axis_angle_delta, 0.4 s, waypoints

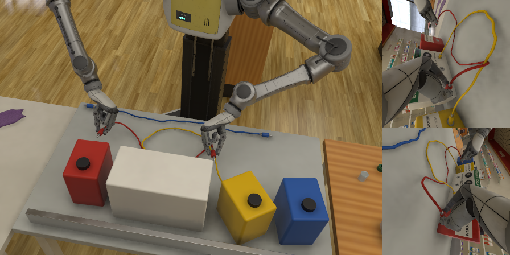R 684 -148 88, 61 -2 -80, 1 100 -1, 4, tips 16 34 134, 18 61 136, 7 48 67, -11 46 60. L 635 265 100, 56 25 -79, -41 91 1, 4, tips 16 -35 134, 17 -62 136, 7 -48 68, -11 -47 60. Base. Camera 1415 420 1076, -65 -20 -74, -34 94 5

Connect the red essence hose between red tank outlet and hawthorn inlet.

right position: 0.3 1.5 -0.9; rotation: 0.04 -0.03 1.00 13.4; gripper: 0.0; thumb: 0.4 2.8 -1.1; index: 0.5 -2.7 -1.4; middle: 0.0 0.0 0.1; ring: 0.0 0.1 0.0
left position: 1.3 -4.9 -1.6; rotation: -0.02 0.00 -1.00 11.9; gripper: 0.0; thumb: 0.4 -3.5 -1.6; index: 0.8 3.5 -1.9; middle: 0.0 0.0 0.0; ring: 0.0 0.0 0.0
base: 0.0 0.0 0.0
